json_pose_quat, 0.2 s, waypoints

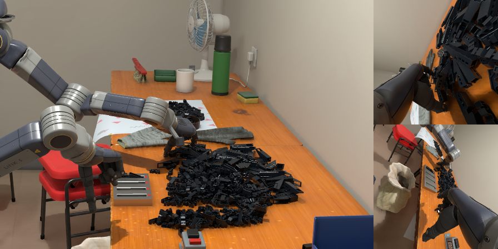R 405 -320 843, 26 3 -97, 41 90 14, 72, tips 15 -12 123, 16 105 124, 6 43 74, -9 40 67, -21 39 59. L 635 195 774, -6 53 -85, -88 -43 -21, 58, tips 14 3 124, 15 -96 126, 7 -44 75, -10 -40 66, -21 -39 59. Base. Camera 413 -1566 1377, 13 95 -28, 99 -12 4
{"right": {"position": [0.405, -0.320, 0.843], "rotation": [0.124, 0.215, 0.968, 0.044], "gripper": 0.072, "thumb": [0.015, -0.012, 0.123], "index": [0.016, 0.105, 0.124], "middle": [0.006, 0.043, 0.074], "ring": [-0.009, 0.040, 0.067], "little": [-0.021, 0.039, 0.059]}, "left": {"position": [0.635, 0.195, 0.774], "rotation": [0.223, -0.830, 0.485, 0.165], "gripper": 0.058, "thumb": [0.014, 0.003, 0.124], "index": [0.015, -0.096, 0.126], "middle": [0.007, -0.044, 0.075], "ring": [-0.010, -0.040, 0.066], "little": [-0.021, -0.039, 0.059]}, "base": [0.000, 0.000, 0.000]}

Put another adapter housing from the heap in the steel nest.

{"right": {"index": [0.016, 0.106, 0.124]}, "left": {"gripper": 0.048, "thumb": [0.015, -0.003, 0.124], "index": [0.015, -0.091, 0.126], "middle": [0.007, -0.043, 0.074], "ring": [-0.010, -0.040, 0.065]}}
